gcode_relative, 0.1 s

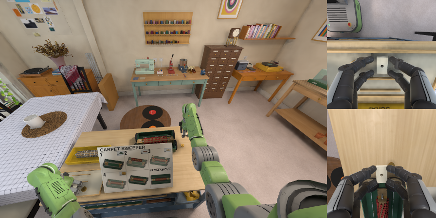R 630 -222 993, 0 0 -100, -100 -1 0, 21, tips 19 -18 145, 18 19 145, -18 19 147, -18 -18 146. L 353 520 903, 0 0 -100, 3 100 0, 33, tips 19 24 147, 18 -25 146, -18 -25 146, -18 25 146. Base. Camera 118 -7 1703, 76 -7 -65, -9 -100 0

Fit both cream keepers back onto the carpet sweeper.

T1 G91 G1 X0.0 Y0.0 Z0.0 A0.0 B0.0 C0.0 S6.1
T2 G91 G1 X0.0 Y0.0 Z0.0 A0.0 B0.0 C0.0 S32.0
T2 M100 (thumb) 0.0 -1.6 -0.1
T2 M100 (ring) 0.0 -1.2 -0.2
